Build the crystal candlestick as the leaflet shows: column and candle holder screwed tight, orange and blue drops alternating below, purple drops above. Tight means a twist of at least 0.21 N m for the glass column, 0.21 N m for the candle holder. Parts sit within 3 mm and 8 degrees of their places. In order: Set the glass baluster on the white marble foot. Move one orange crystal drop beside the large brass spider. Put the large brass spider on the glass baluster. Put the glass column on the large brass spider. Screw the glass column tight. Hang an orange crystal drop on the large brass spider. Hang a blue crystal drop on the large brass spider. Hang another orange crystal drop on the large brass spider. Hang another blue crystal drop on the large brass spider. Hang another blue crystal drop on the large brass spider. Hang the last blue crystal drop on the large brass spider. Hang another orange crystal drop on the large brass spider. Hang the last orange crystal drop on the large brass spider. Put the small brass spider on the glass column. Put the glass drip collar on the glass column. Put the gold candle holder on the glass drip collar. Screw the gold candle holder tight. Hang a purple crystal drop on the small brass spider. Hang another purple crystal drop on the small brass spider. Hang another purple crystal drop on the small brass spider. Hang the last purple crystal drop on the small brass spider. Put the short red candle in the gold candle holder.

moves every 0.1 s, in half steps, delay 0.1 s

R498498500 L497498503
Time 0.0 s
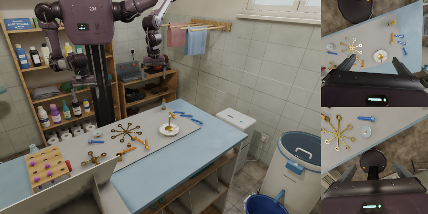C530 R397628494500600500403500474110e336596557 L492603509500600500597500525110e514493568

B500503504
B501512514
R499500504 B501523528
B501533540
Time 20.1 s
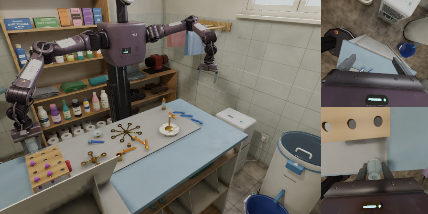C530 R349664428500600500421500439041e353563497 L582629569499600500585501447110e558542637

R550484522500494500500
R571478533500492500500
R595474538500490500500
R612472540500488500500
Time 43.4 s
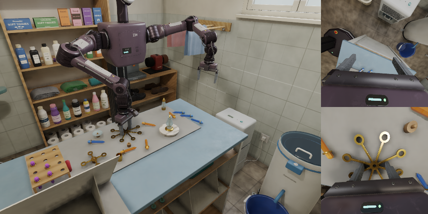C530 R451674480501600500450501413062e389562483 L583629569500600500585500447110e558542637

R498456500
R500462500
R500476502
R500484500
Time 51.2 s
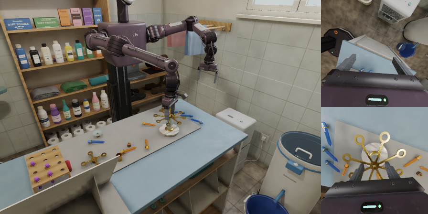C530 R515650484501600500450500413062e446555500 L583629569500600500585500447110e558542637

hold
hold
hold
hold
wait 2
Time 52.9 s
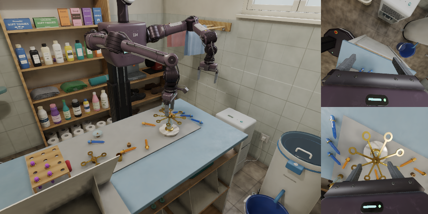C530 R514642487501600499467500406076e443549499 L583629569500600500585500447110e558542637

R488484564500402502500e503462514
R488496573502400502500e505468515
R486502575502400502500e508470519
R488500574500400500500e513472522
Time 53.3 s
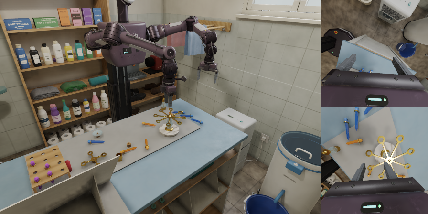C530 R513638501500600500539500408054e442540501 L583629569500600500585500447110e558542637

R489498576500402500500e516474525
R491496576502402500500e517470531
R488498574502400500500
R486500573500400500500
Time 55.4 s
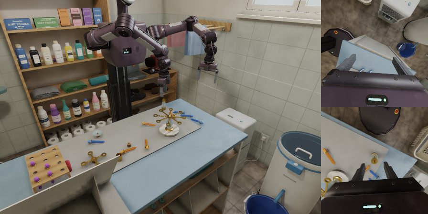C530 R507646549500600500538500593054e454533516 L583629569500600500585500447110e558542637

R500530500e512542491
R502548502e513562487
R502560500e515566493
R500562498500500500500e514562499
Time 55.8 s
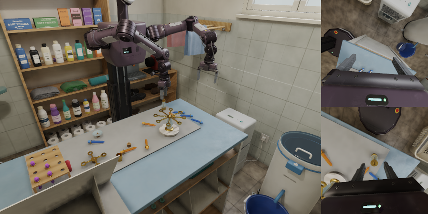C530 R507653549499600500538500593054e456541514 L583629569500600500585500447110e558542637

R498558498e509562496
R498554498e505562495
R498546498e503552497
R496532499e503540495
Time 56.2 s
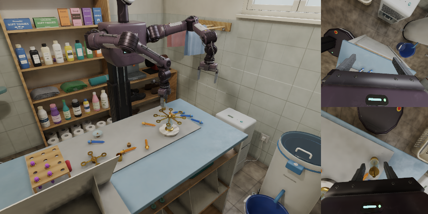C530 R508667548499600500538500593054e458554513 L583629569500600500585500447110e558542637

R494518501e500524500
R495510503e504516501
R497504503
hold
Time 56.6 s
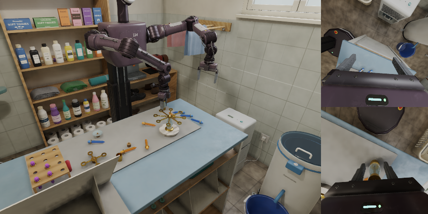C530 R507672548499600500538501593054e458560513 L583629569500600500585500447110e558542637

hold
R498498500500500500467
hold
hold
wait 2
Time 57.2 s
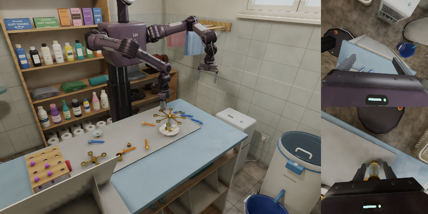C530 R507673548499600500538501593043e458560513 L583629569500600500585500447110e558542637

hold
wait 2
R498492500
R498484500
R496476501
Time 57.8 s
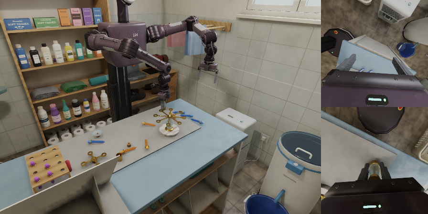C530 R507672548499600500538501593031e458560513 L583629569500600500585500447110e558542637

R496472501
R498474498
R498482498
hold
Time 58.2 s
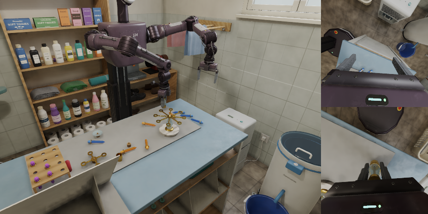C530 R507667548499600500538501593031e457557512 L583629569500600500585500447110e558542637

hold
hold
R498490492500494500500
R499482478500484500500
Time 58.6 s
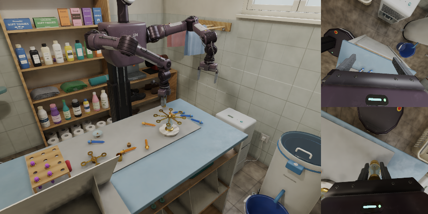C530 R507666548499600500537501593031e457557511 L583629569500600500585500447110e558542637

R502470454500468500500
R504458436500454500500
R508446416500442498500
R507442404500434500500
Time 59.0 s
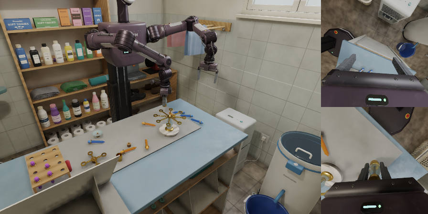C530 R509659537499600499509501600031e454550509 L583629569500600500585500447110e558542637

R508438400502428500500
R510440399502426500500e480442502
R512442401500428500500e486460503
R515442402498428500500e487482497
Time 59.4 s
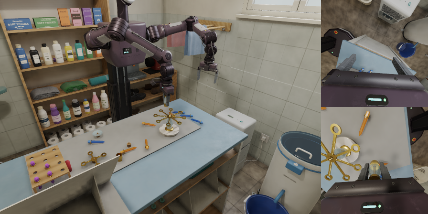C530 R511646514500600500456500590031e447536506 L583629569500600500585500447110e558542637

R515438402498428500500e490498492
R515438404500428500500e496508493
R508466416500432500500e505518497
R503496432500440500500e513522503
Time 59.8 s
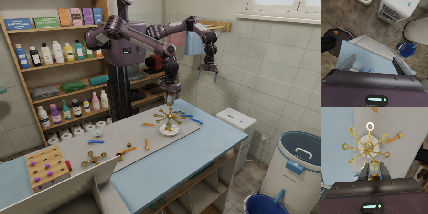C530 R515633492500600500416500554031e444534504 L583629569500600500585500447110e558542637

R500516457500456500500
R499524480500474498500
R498524492498488498500
R497518497
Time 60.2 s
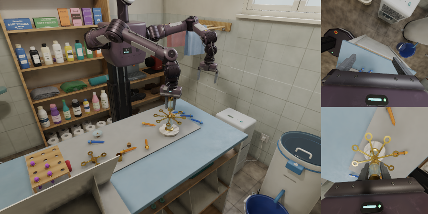C530 R515638484500600500404500528031e446537504 L583629569500600500585500447110e558542637

R496512501500498500500
R494508501
hold
hold
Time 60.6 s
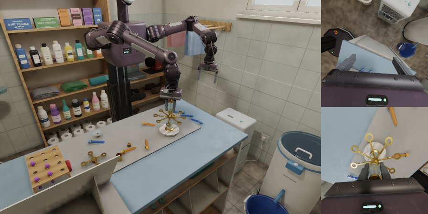C530 R515641483500600500403500526031e446539504 L583629569500600500585500447110e558542637

hold
R495504503
R495510503
R495512503
R494512501
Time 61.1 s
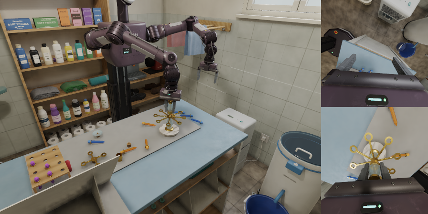C530 R515642484500600500403500526031e446540504 L583629569500600500585500447110e558542637

R496512501
R496514501
R494518501
R494520499
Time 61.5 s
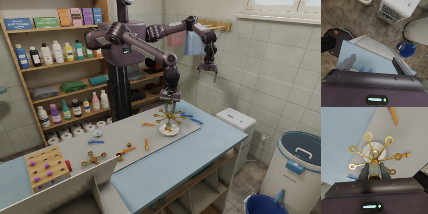C530 R515643484500600499404501526031e447541504 L583629570500600500585500447110e558542637

R494520499
hold
hold
R494510499
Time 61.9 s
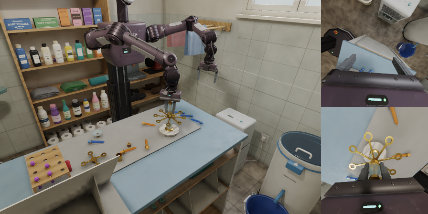C530 R515643484501600499404501526031e447541504 L583629570500600500585500447110e558542637

R494502499
R492492500
R492484500
R494480501
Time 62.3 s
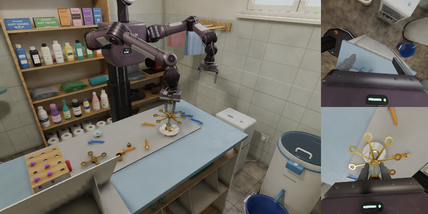C530 R515643483500600500403500526031e446541504 L583629569500600500585500447110e558542637

R495484503
hold
hold
hold
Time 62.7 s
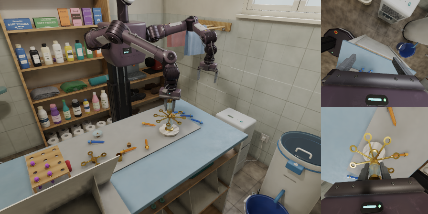C530 R514640484500600499404500526031e446539504 L583629569500600500585500447110e558542637

hold
R498504498
R498508498
R498512500
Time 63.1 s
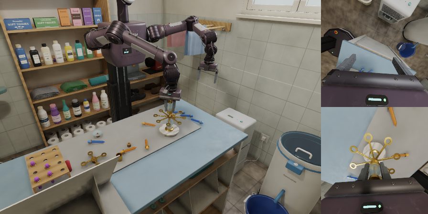C530 R515641483500600500404500526031e446539504 L583629569500600500585500447110e558542637

R498516500
R496516501
R496512501
R496508501
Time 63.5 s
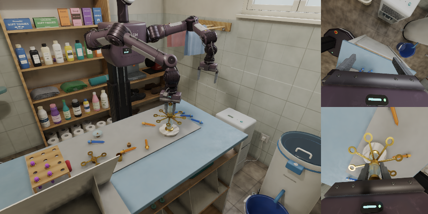C530 R515645483500600500403500526031e447542504 L583629569500600500585500447110e558542637

R496504501
R498502500
hold
hold
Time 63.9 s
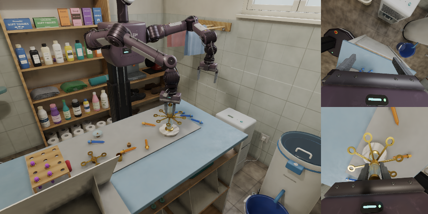C530 R515646483500600499404500526031e447543504 L583629569500600500585500447110e558542637

R498504500500550500500
R498504500500598500500e499546488
R498502502500614500500
R498502502500616500500
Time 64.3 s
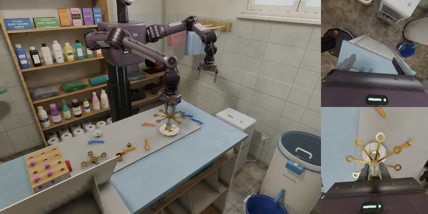C530 R515646483500600499426500568031e447547502 L583629569500600500585500447110e558542637

R500502500500618500500
R500502500500616498500
R500504500500616498500
R500504498500618498500e505514503
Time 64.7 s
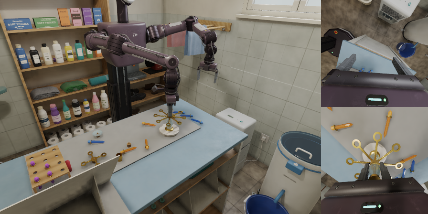C530 R514646484499600500506501600031e446553500 L583629569500600500585500447110e558542637

R500502498500618500500e507502505
R500502498500616500500e507504505
R500502498498616500500e507506503
R500502498498618500500e510502508
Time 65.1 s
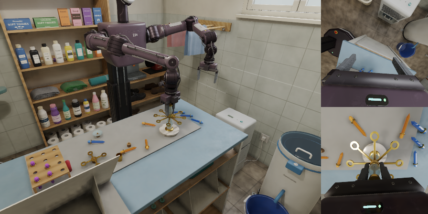C530 R515646484499600501581501559031e446555500 L583629569500600500585500447110e558542637

R500502498500618500500e507504505
R498502498500616500500e505506505
R498500498498616500500e508502506
R498500498498618500500e507504505
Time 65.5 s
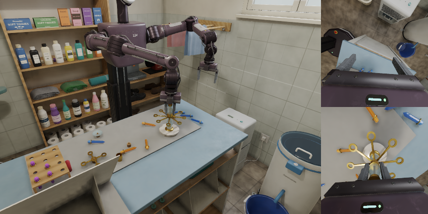C530 R515646484499600501597501474031e445555500 L583629569500600500585500447110e558542637

R498502498500618500500e507506505
R496502499500616500500e505508505
R496502499500616500500e505506505
R495500497500618500500e505506503
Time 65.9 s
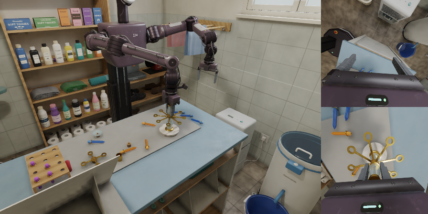C530 R515646484500600501541501409031e445555500 L583629569500600500585500447110e558542637

R496502499500618500500e508504506
R496502499500616500500e508506506
R496502499500616500500e508508506
R496500501500608500500 Le502500489
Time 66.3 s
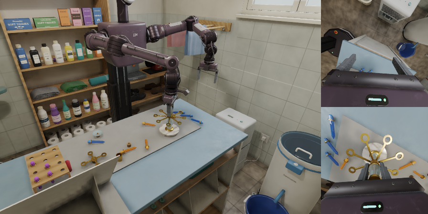C530 R515646484501600500454501411031e445555500 L583629569500600500585500447110e558542637

R496500501500566500500e506514507
R496500501500522500500
R496500501500504500500
hold
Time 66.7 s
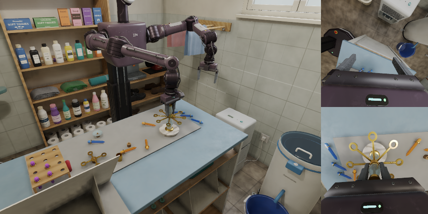C530 R515646483501600500423501437031e445556499 L583629569500600500585500447110e558542637

R496502501500500500514
R496502501500500500509
hold
hold
R496498501500492500500
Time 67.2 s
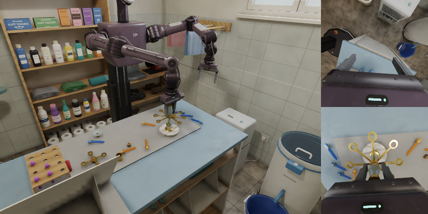C530 R515646483501600500422501437045e445557499 L583629569500600500585500447110e558542637

R495496503500452500500
R495498503500410500500e510480510
R497498503500392500500
R496498501500390500500
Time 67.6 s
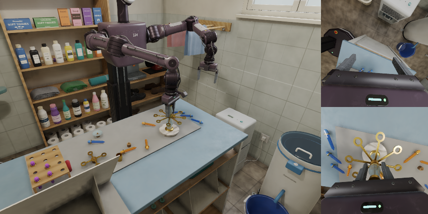C530 R515647484500600500450501414040e445554500 L583629569500600500585500447110e558542637

R496500501500390500500
R496498499500390500500
R496496499500390500500
R496498501500390498500e508494508
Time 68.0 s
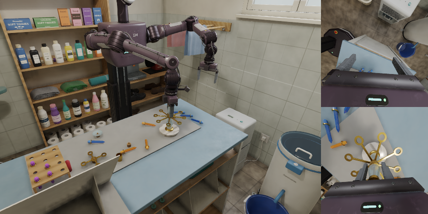C530 R515646484500600501532501405040e447549502 L583629569500600500585500447110e558542637

R496498501502390498500e505506503
R494500501500390500500e507510505
R494500501500390500500e507510505
R497498503500390500500e507510505
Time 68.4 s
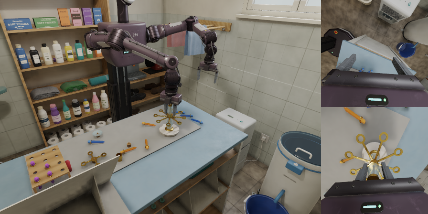C530 R515646484499600501592501462040e447548502 L583629569500600500585500447110e558542637

R498498500500390500500
R496500501500390500500e508504506
R496498501500390498500e505506503
R494498499502390500500e502504502
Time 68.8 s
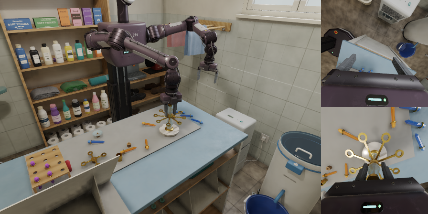C530 R515646484499600500590501544040e447548502 L583629569500600500585500447110e558542637

R494498501500388500500e508502506
R496498501500390500500e505508503
R496498501500390500500e505508503
R496498499500390500500e505502505
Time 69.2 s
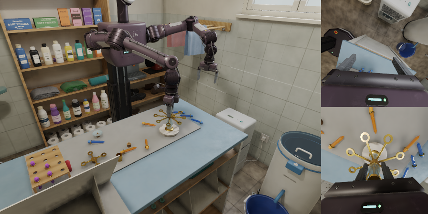C530 R515646484499600500526501597040e447547502 L583629569500600500585500447110e558542637

R496498501502390500500e505502505
R496496501502396500477e505506503
R496498499500436500500
hold
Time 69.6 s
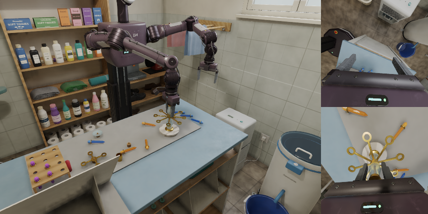C530 R515646484500600500446500584040e447547502 L583629569500600500585500447110e558542637

R496498501500498500500
R498498498500500498500
hold
R498498498500508500500
